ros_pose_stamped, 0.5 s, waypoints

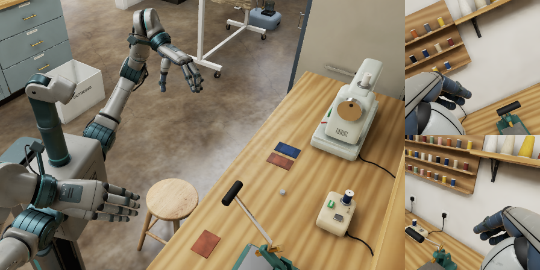R 362 -241 521, 26 50 -82, 96 -2 29, 93, tips 15 -10 122, 21 103 119, 4 105 123, -13 105 119, -28 101 98. L 388 175 552, 20 -37 -91, -93 22 -29, 93, tips 15 10 122, 21 -103 119, 4 -105 123, -13 -106 119, -28 -102 98. Camera 652 -698 1148, -16 75 -65, 97 24 4
right_pose: {position: {x: 0.3620, y: -0.2407, z: 0.5209}, orientation: {x: -0.654, y: -0.697, z: -0.284, w: 0.082}}
right_gripper: {position: 0.0931}
right_thumb: {thumb_x: 0.0148, thumb_y: -0.0097, thumb_z: 0.1220}
right_index: {index_x: 0.0213, index_y: 0.1034, index_z: 0.1191}
right_middle: {middle_x: 0.0039, middle_y: 0.1049, middle_z: 0.1229}
right_ring: {ring_x: -0.0126, ring_y: 0.1053, ring_z: 0.1195}
right_little: {little_x: -0.0284, little_y: 0.1015, little_z: 0.0984}
left_pose: {position: {x: 0.3883, y: 0.1751, z: 0.5525}, orientation: {x: 0.586, y: -0.782, z: 0.210, w: 0.033}}
left_gripper: {position: 0.0931}
left_thumb: {thumb_x: 0.0150, thumb_y: 0.0097, thumb_z: 0.1220}
left_index: {index_x: 0.0213, index_y: -0.1034, index_z: 0.1191}
left_middle: {middle_x: 0.0040, middle_y: -0.1049, middle_z: 0.1229}
left_ring: {ring_x: -0.0126, ring_y: -0.1056, ring_z: 0.1194}
left_little: {little_x: -0.0283, little_y: -0.1015, little_z: 0.0984}

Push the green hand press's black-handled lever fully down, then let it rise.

left_gripper: {position: 0.0647}
left_thumb: {thumb_x: 0.0747, thumb_y: -0.0590, thumb_z: 0.1019}
left_index: {index_x: 0.0254, index_y: -0.1315, index_z: 0.1013}
left_middle: {middle_x: 0.0039, middle_y: -0.1334, middle_z: 0.1107}
left_ring: {ring_x: -0.0151, ring_y: -0.1251, ring_z: 0.1082}
left_little: {little_x: -0.0328, little_y: -0.1080, little_z: 0.0934}
